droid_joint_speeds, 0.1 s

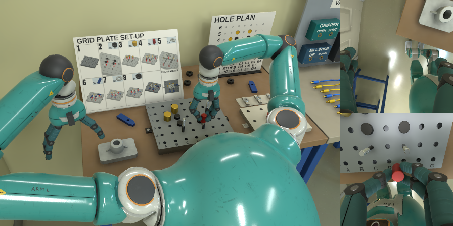R joints 122 71 -62 134 -64 95 18, 334 -138 116, -1 -1 -100, -25 -97 1, 10, tips 0 -14 145, 12 14 147, -12 12 146. L joints 143 104 -80 128 -56 104 -32, 339 298 189, 0 1 -100, 0 -100 -1, 126, tips 0 75 145, 12 -74 147, -12 -74 147. Torso joints 380. Base. Camera -269 360 787, 65 -39 -65, -49 -87 3

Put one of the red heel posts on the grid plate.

[-0.06, -0.60, -0.22, -0.18, -0.38, -0.14, 0.32, 1.00, 0.000, 0.000, 0.000, 0.000, 0.000, 0.000, 0.000, 0.000, 0.000, 0.01, -0.01, 0.00, 0.01, 0.01, 0.00, 0.02, 0.00, 0.000, 0.000, 0.000, 0.000, 0.000, 0.000, 0.000, 0.000, 0.000, 0.000, 0.000, 0.000, 0.00]
